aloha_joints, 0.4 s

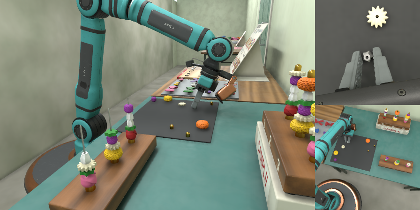R joints 15 8 107 -3 87 -6, 598 -159 24, -38 6 -92, 16 99 0, 19. Camera 583 -982 301, -15 93 -32, 99 15 -4
[0.270, 0.135, 1.868, -0.046, 1.522, -0.099, 0.17]

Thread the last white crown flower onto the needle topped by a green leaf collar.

[0.271, 0.135, 1.869, -0.044, 1.519, -0.100, 0.13]
